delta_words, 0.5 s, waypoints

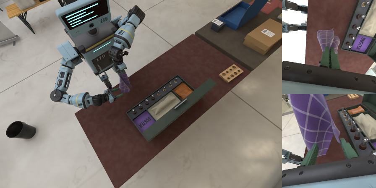R -277 1015 543, 73 40 56, 61 0 -79, 60. L -221 845 629, 0 100 0, 61 0 -79, 2. Base. Camera 2036, -8 89 45, 100 9 0

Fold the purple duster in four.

R right 10 up 14 near 3 tipaway 0 L tipaway 0 close 2 B500500500
